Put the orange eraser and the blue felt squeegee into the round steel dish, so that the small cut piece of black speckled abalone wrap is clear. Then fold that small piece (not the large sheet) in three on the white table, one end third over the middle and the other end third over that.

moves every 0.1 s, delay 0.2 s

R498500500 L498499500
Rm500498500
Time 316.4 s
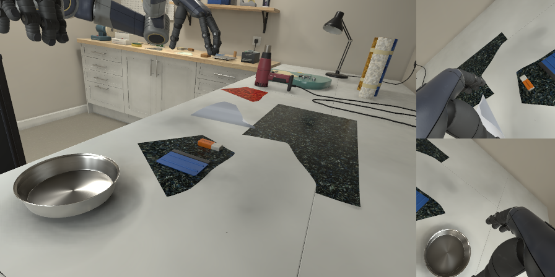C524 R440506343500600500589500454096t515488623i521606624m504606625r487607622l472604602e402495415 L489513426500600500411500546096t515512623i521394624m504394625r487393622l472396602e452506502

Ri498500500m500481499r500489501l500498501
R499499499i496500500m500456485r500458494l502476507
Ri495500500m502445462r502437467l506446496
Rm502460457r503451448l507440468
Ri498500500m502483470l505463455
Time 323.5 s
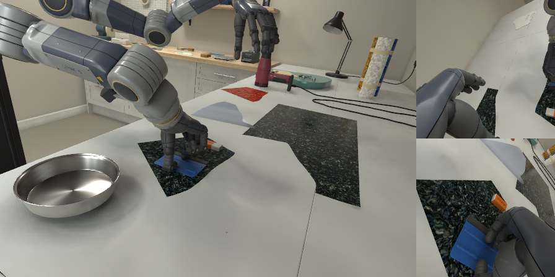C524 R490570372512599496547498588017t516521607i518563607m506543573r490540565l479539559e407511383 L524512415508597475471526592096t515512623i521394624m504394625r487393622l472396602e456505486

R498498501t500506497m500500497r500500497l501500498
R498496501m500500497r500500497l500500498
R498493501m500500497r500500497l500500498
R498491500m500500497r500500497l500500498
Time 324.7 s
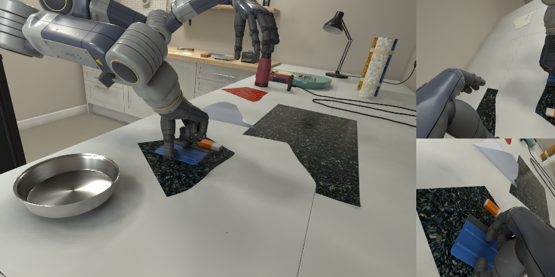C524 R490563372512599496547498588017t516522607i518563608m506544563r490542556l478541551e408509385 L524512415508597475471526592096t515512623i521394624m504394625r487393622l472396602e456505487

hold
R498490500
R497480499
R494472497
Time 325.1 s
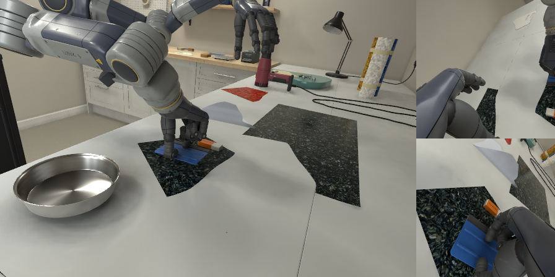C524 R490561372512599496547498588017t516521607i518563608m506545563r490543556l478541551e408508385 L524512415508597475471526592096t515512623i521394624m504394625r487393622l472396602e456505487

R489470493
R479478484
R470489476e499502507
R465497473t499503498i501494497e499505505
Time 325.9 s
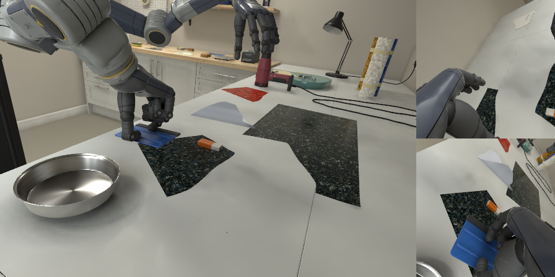C524 R471549357512599496547498588017t516522607i518563608m506545563r490543556l478541551e407508391 L524512415508597475471526592096t515512623i521394624m504394625r487393622l472396602e456505486

R464501471t500506496
R465502472e500506487
R467505473t499506496e500506486
R475515480e498511488
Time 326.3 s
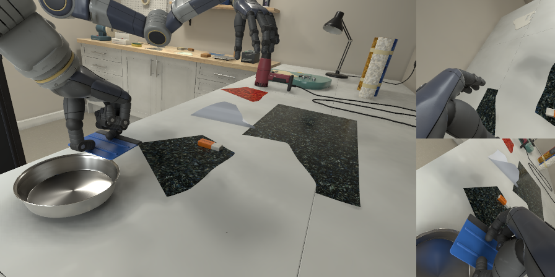C524 R453550344512599496547498588016t517523608i518564608m506545563r490543556l478541551e407512388 L524512415508597475471526592096t515512623i521394624m504394625r487393622l472396602e456505486

R485524489t498502496i501492496m500501499r500501499e496514492
R493524496t498501497i501493497e496512496
R498520499t498500497i500494497e497509498
R499515500m500500501e498506498
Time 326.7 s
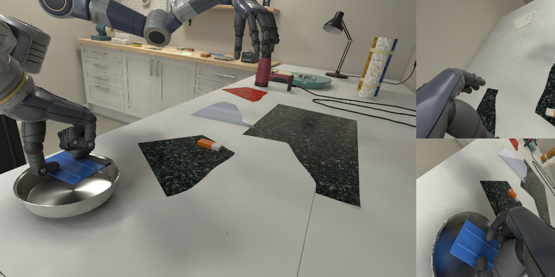C524 R448558340512599496547498588017t516523607i518564608m506545562r490543556l478541551e405518385 L524512415508597475471526592096t515512623i521394624m504394625r487393622l472396602e456505487

R498512500 L498499500
R499510500r500500501
R499508500
R499505500
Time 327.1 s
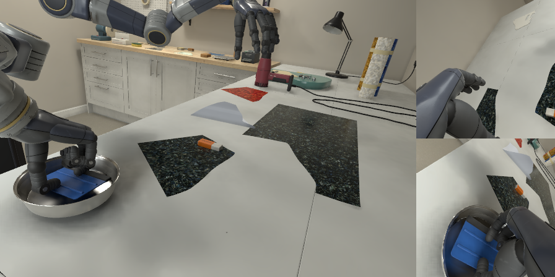C524 R448564340512599496547498588018t515521606i518563608m506545563r490543556l478541551e404520385 L524512415508597475471526592096t515512623i521394624m504394625r487393622l472396602e456505487

hold
hold
R498499500
Rt500501500i501496499
R498499498i500499500
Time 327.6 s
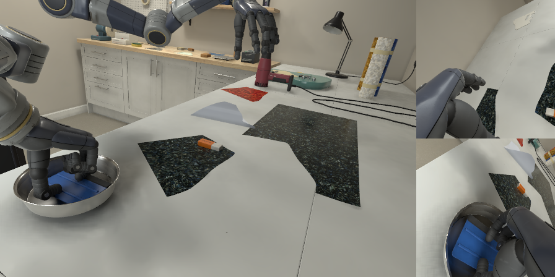C524 R448565340512599496547498588018t515521606i518563608m506545563r490543557l478541551e404521385 L524512415508597475471526592096t515512623i521394624m504394625r487393622l472396602e456505487

R498500497t500499500i500501500
R498500498t500498500i500503500
R498498499t499496500i499504500
R498492500t500497500i499509500m500499505r500498504l500500503
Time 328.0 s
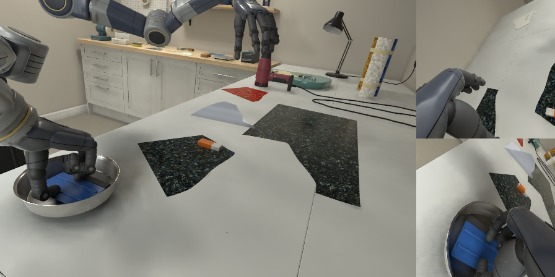C524 R448566339512599496547498588020t515520607i518564608m506545563r490543557l478541551e404521385 L524512415508597475471526592096t515512623i521394624m504394625r487393622l472396602e456505487

R498484500t501501500m500500506r500499504l500499503
R499477500m500500506r500498506l501498506
R499474500m500499505r500499505
R498474499m500499504r500498503l500500503e507482498
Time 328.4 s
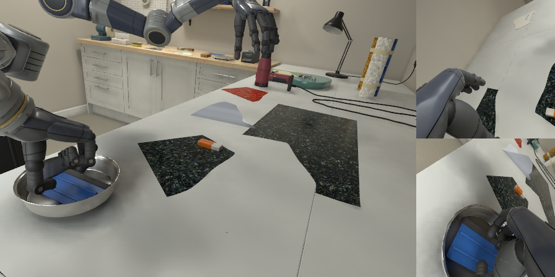C524 R448559339512599496547498589025t516519607i517573608m506545569r490542561l478540555e405519385 L524512415508597475471526592096t515512623i521394624m504394625r487393622l472396602e456505487

R498478499m500499503r500500502l500500502e508476500
R499487500m500500502r500500502e505483500
R499495500
hold
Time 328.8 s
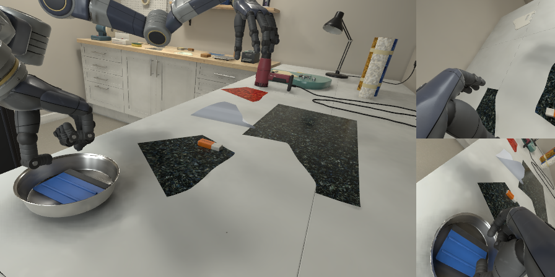C524 R448551339512599496547498588023t516520607i517573608m506544574r490540565l478539559e407511385 L524512415508597475471526592096t515512623i521394624m504394625r487393622l472396602e456505487

Rl500500501
hold
Rt501499504i499504506
Rt502491512i498513514
Rt501479516i498525515
Rt500472511i500526508
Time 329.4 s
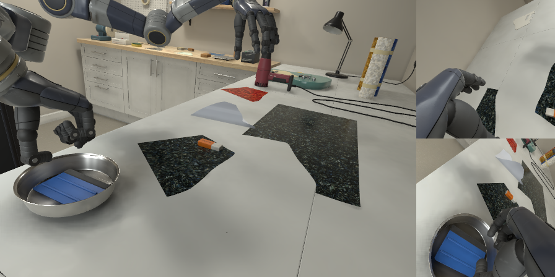C524 R448550339512599496547498588029t517517612i515579616m506544574r490540566l478539560e407511385 L524512415508597475471526592096t515512623i521394624m504394625r487393622l472396602e456505487

Rt499478504
Rt498489500
Rt498496499
Ri500501500
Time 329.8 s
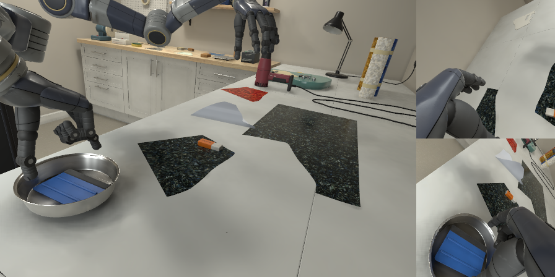C524 R448550339512599496547498588070t517490624i515605624m506544574r490540566l478539560e407511385 L524512415508597475471526592096t515512623i521394624m504394625r487393622l472396602e456505487

Rt500502501i500498501
R505499507501504500500t500507502i500489502
R514499516502512501500t500507501
R520499523502517501500t500506500i500494500
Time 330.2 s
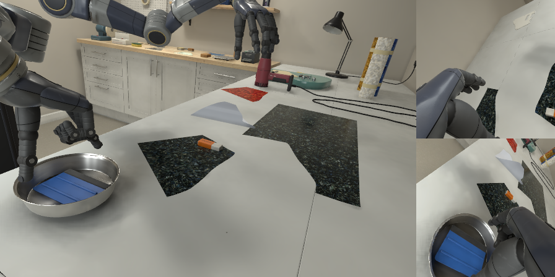C524 R448550339512599496547498588070t515489624i515604624m506544574r490540566l478539560e407511386 L524512415508597475471526592096t515512623i521394624m504394625r487393622l472396602e456505487

R522498525502518500500t500504500
R522498524502518500500i500498500e496493527
R522498523503518500500t500502500i499500500
R522498524503518501500
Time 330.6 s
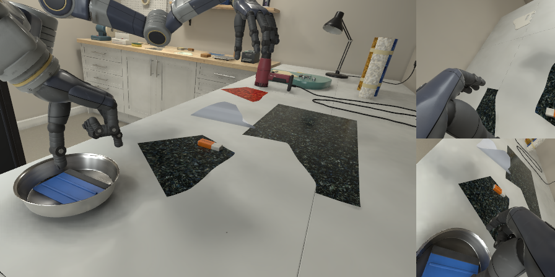C524 R458550349509599496568496574057t515497624i515595625m506544574r490540566l478539560e406509398 L524512415508597475471526592096t515512623i521394624m504394625r487393622l472396602e456505487

R521499524502518501500i500501500
R521499524502518500500
R521498523502519500500e492496521
R522498524502519500500e492495520
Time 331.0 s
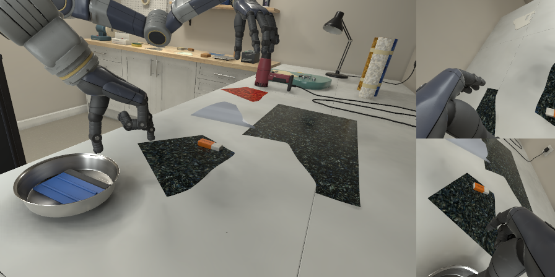C524 R468550359507600498585495552055t516499624i515595625m506544574r490540566l478539560e403508408 L524512415508597475471526592096t515512623i521394624m504394625r487393622l472396602e456505486

R522498524502518500500 Le501496501
R521499524502518501500
R521499523502518501500
R522499523503518500500
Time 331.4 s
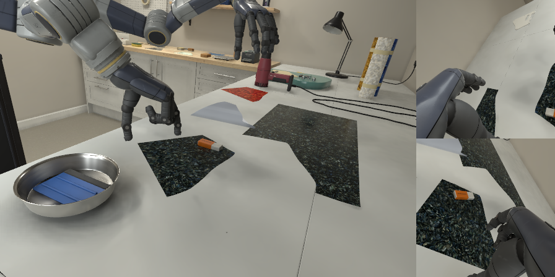C524 R479549370506600500596494526056t515499624i515595625m506544574r490540566l478539560e399506417 L524512415508597475471526592096t515512623i521394624m504394625r487393622l472396602e456505487

R522498523503518500500
R521498524502518500500e497497506
R521498524502519500500
R521498524503519500500
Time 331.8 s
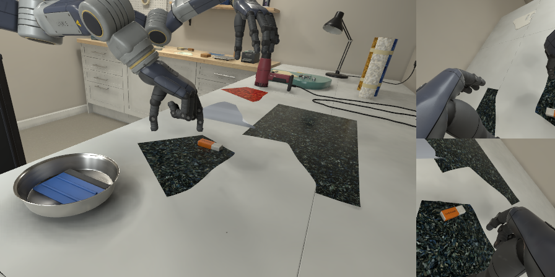C524 R489549380505600502600495498056t515499624i515595625m506544574r490540566l478539560e397506421 L524512415508597475470526592096t515512623i521394624m504394625r487393622l472396602e456505487

R521498523503518501500
R521498523503518501500
R521498523503518500500
R515499516502514500500
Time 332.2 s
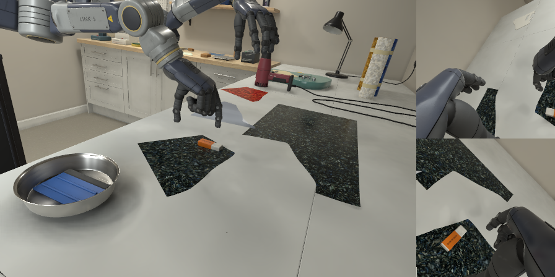C524 R500549391504600504596497471056t515499624i515595625m506544574r490540566l478539560e399506419 L524512415508597475470526592096t515512623i521394624m504394625r487393622l472396602e456505487

hold
R499499501
hold
hold
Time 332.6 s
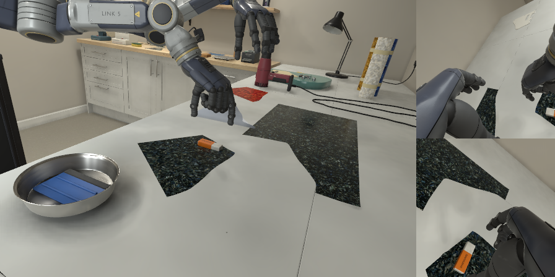C524 R506549396504600505590498456056t515499624i515595625m506544574r490540566l478539560e401505415 L524512415508597475471526592096t515512623i521394624m504394625r487393622l472396602e456505487

R498507499500501499500
R498519499501502499500
R498525499
R499524499501502500500
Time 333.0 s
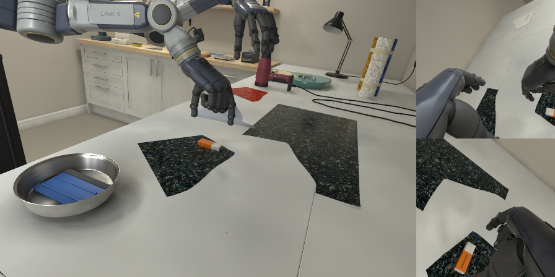C524 R505551396505600506590498455056t515499624i515595625m506544574r490540566l478539560e401507415 L524512415508597475471526592096t515512623i521394624m504394625r487393622l472396602e456505487

R499519499
R498515499e501503495
R497512499
R498510500
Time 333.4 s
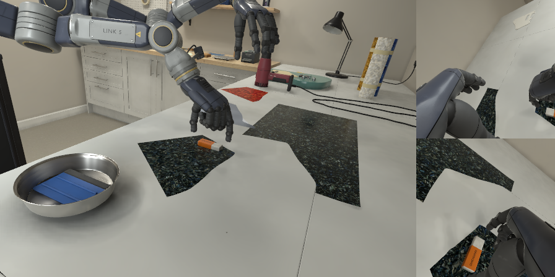C524 R506561396505600507589498453056t515499624i515595625m506544574r490540566l478539560e401510413 L524512415508597475471526592096t515512623i521394624m504394625r487393622l472396602e456505487

R498506500
R498501499
hold
Rt500501500i500499500
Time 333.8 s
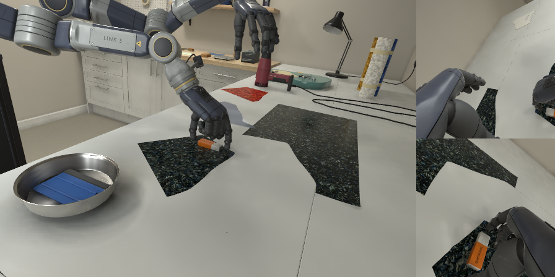C524 R506565396505600507588498453056t515499624i515595625m506544574r490540566l478539560e400512412 L524512415508597475470526592096t515512623i521394624m504394625r487393622l472396602e456505487

Rt500509500i500491500
Rt500512500i500488500
Rt500512500i500488500
Rt500501500i500499500
Rt500504500i500496500m500500499r500500499l501500499
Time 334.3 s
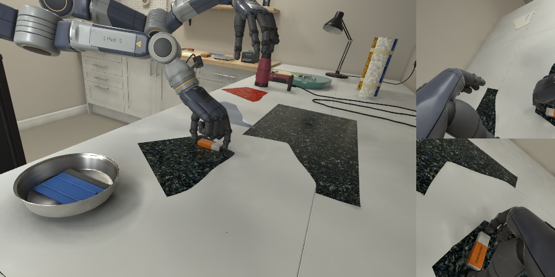C524 R506565396505600507589498454041t516508624i515585625m506544574r490540566l478539560e400512412 L524512415508597475471526592096t515512623i521394624m504394625r487393622l472396602e456505487

Rt500509500i501491500m500500497r500500497l501500497
Rt500511499i501489499
Rm500500497r500500497l501500497
R498497499t500512499i500488499m500500497r500500497l501500498
R498493499t501513499m500500497r500500497l500500498
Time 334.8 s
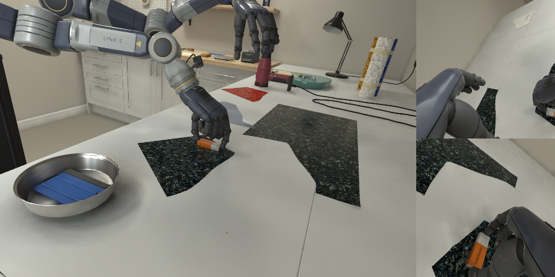C524 R506565396505600507589498453038t515511624i515582625m506544571r490540563l479539557e400512412 L524512415508597475471526592096t515512623i521394624m504394625r487393622l472396602e456505487

R498488500t501511499i501490499m500500497r500500497l500500498
R498484500t500511499i501489499m500500497r500500497l500500498
R498485499i501487499m500500497l500501498
R498492499t499511499m500500497r500501498l500501498
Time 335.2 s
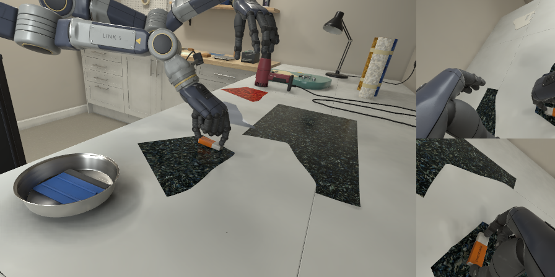C524 R506561396505600507589498453033t516514624i515580625m506544567r490540560l479539554e400510413 L524512415508597475471526592096t515512623i521394624m504394625r487393622l472396602e456505487

Rm500500497
hold
Rt500511499i501489498m500501499r499501499l500501499
R498493499
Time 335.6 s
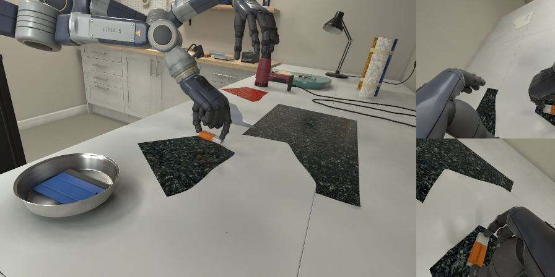C524 R506559396505600507589498454033t515514624i515579626m506544564r490541558l479540552e401509413 L524512415508597475471526592096t515512623i521394624m504394625r487393622l472396602e456505487

R497483499t500510499r500501499
R492479494500498499500t500511499i501488499r500501499
R485482487500496499500t500512499
R477489478500493500500r500501499e493497514
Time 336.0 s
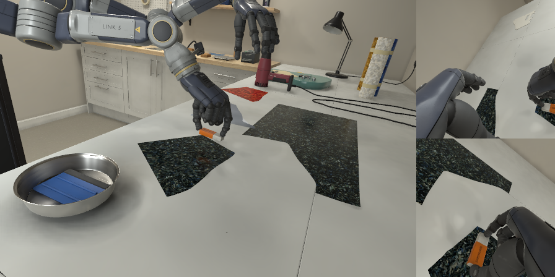C524 R505553395506600507589498455033t515514624i515579625m506545563r490542557l478541551e400507416 L524512415508597475471526592096t515512623i521394624m504394625r487393622l472396602e456505487

R471495471500490501500e492497513
R467499467500488500500e495498509
R466500465500488500500
R465500465500488500500
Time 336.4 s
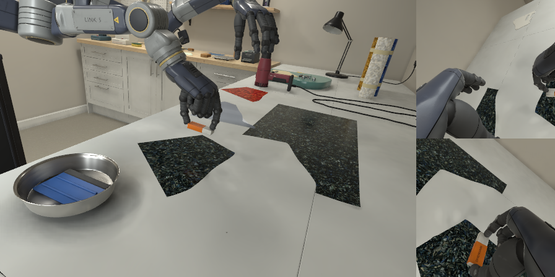C524 R495550386505600508594498465033t515515625i515579626m506545563r490543556l478541551e396507422 L524512415508597475470526592096t515512623i521394624m504394625r487393622l472396602e456505487

R465499465500488500500t500510499
R465499465499488501500e507498491
R466499465499487501500
R466500465500487500500
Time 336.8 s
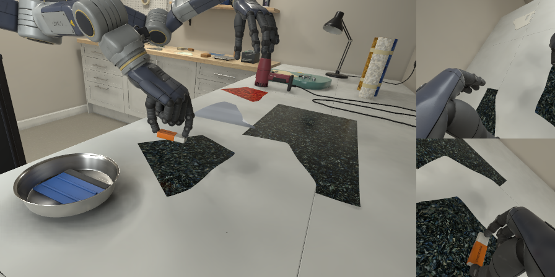C524 R480550371504600509598498482033t515514625i515579626m506545563r490543556l478541551e397507422 L524512415508597475471526592096t515512623i521394624m504394625r487393622l472396602e456505487

R465500465500488500500
R465500465500488501500e513499477
R466499465500488501500e514497474
R469499468500488500500e513501471
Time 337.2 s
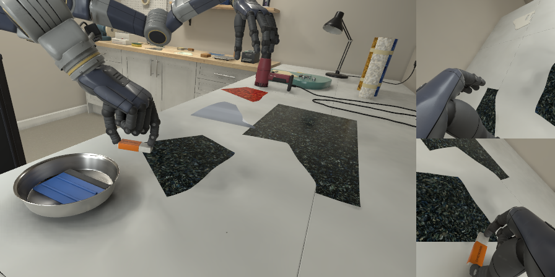C524 R464551356502600509600498501033t515514625i515579626m506545563r490543556l478541551e401507414 L524512415508597475470526592096t515512623i521394624m504394625r487393622l472396602e456505487

R472500472500487500500e512502469
R477505477500490500500e509502473
R482511482500495500500
R488515489
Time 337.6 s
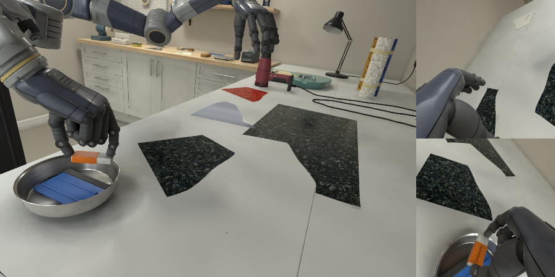C524 R451551343501600509598498519033t515514625i515579626m506545563r490543556l478541551e405508402 L524512415508597475471526592096t515512623i521394624m504394625r487393622l472396602e456505487

R494515495
R498513499
R499511500
R499508500
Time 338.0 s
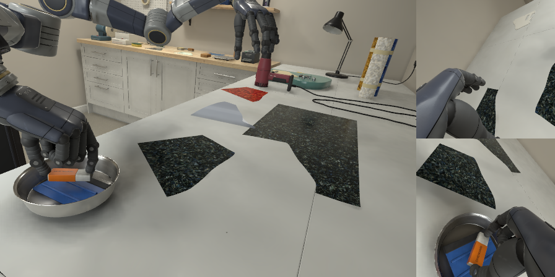C524 R447557339500600509598498522033t515514625i515579626m506545563r490543556l478541551e405511399 L524512415508597475471526592096t515512623i521394624m504394625r487393622l472396602e456505487

hold
hold
hold
Rt499507499i501492499
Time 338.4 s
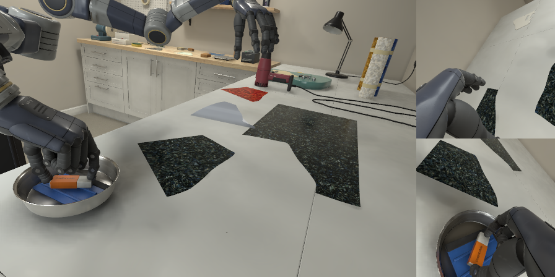C524 R447559340501600509598497522033t515514625i515579626m506545563r490543556l478541551e405512399 L524512415508597475470526592096t515512623i521394624m504394625r487393622l472396602e456505487

Rt500502500i500498500
Rt500499500i500501500
Rt500498500i500503500
Rt500497500i500504500
Rt500496500i500505500m500500501r500500501
Rt500492500i500510500m500499505r500498503l500499504
